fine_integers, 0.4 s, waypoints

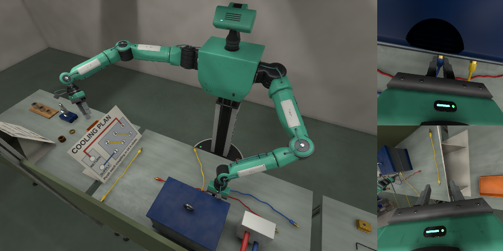R 591 -683 354, 25 49 -84, 0 -86 -50, 50. L 658 169 68, 37 -1 -93, 0 -100 1, 16. Base. Camera 1063 226 1138, -60 -30 -74, -43 90 -2
59120,-68310,35429,-25961,889,-3269,4991,65825,16852,6849,30722,29,5967,1645,0,0,0

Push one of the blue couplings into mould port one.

59107,-68271,35460,-25951,888,-3266,4991,65672,16837,6962,30731,9,5943,3445,-27,1,4
